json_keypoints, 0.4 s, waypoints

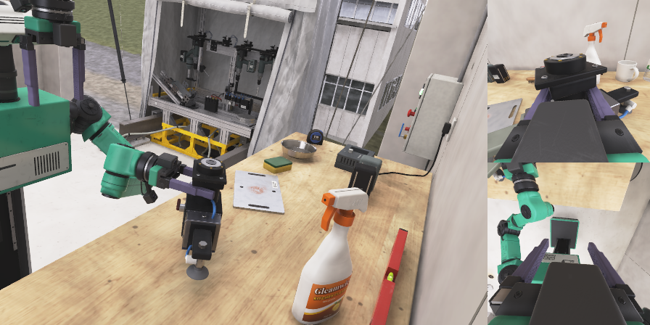R 333 -42 311, 0 0 -100, 0 -100 0, 80. L 596 137 149, 97 26 -5, 26 -97 1, 59. Camera 949 -452 507, -41 83 -39, 86 49 15
{"right": {"points": [333.3, -42.2, 431.3, 332.7, 8.0, 311.3, 332.6, -92.0, 311.2]}, "left": {"points": [480.2, 106.5, 154.9, 606.2, 99.2, 149.7, 585.7, 175.6, 149.2]}}

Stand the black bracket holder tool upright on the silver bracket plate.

{"right": {"points": [329.1, -42.5, 432.8, 329.1, 7.6, 312.8, 329.0, -92.4, 312.7]}, "left": {"points": [470.4, 202.4, 163.9, 595.2, 202.1, 159.6, 576.1, 268.6, 159.3]}}
